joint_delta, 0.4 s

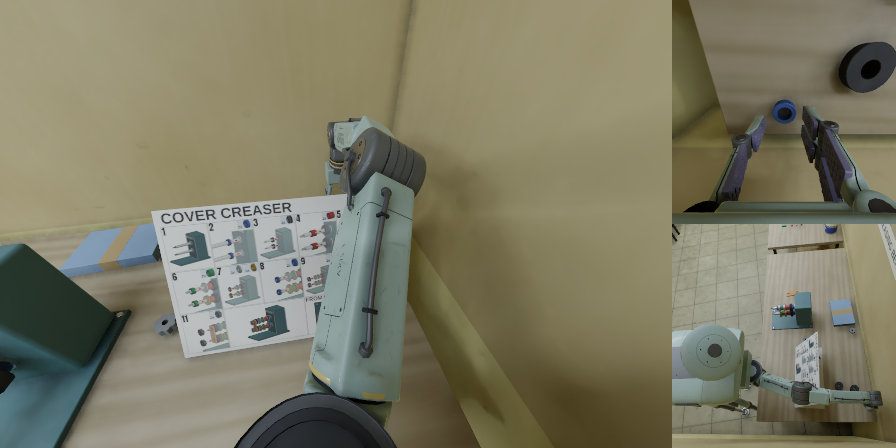R joints 29 123 -146 55 151 -67 0, 903 -159 48, 14 0 -99, 1 100 0, 46. Torso joints 616. Base. Head -12 40. Camera 239 -17 505, 75 -15 -64, -20 -98 0

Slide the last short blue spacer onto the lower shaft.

R496501490501508503497500 T495 B500500500
